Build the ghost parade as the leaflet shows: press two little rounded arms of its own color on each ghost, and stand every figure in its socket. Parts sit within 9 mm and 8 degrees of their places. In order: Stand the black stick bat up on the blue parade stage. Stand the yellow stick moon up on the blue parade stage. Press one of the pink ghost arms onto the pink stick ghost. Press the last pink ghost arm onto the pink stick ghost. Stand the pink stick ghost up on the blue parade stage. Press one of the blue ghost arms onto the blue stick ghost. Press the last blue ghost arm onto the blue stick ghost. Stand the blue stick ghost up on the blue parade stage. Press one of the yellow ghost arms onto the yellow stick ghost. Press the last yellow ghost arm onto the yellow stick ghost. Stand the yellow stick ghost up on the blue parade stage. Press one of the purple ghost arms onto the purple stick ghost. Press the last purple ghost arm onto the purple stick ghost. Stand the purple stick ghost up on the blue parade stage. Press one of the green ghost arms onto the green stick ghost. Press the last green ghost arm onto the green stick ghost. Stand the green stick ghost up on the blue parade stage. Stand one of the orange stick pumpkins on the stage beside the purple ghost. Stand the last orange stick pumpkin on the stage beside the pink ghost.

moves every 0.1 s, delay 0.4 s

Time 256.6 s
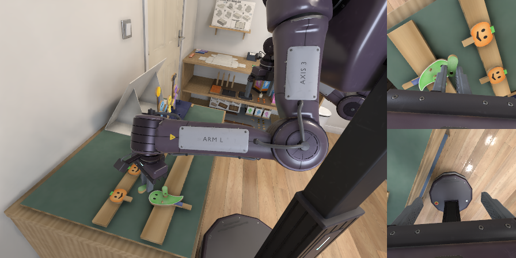C534 R583589457500600500594500533110e650565404 L480628348494600500428496569015e556552323

L501502500500500500500
L501499500
hold
hold
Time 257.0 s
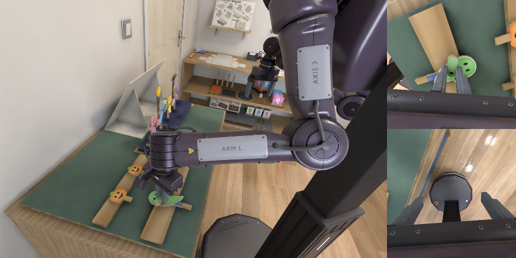C534 R583589457500600500594500533110e650565405 L490635344500600499421500562015e563551323

hold
hold
L500500499
hold
L500499500
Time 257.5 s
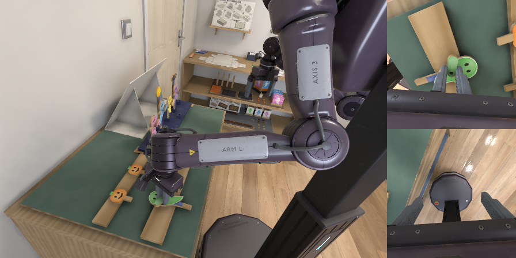C534 R583589457500600500594500533110e650565404 L490636344500600499421500561015e563551323

hold
hold
L501500500
L501502500
L501503500
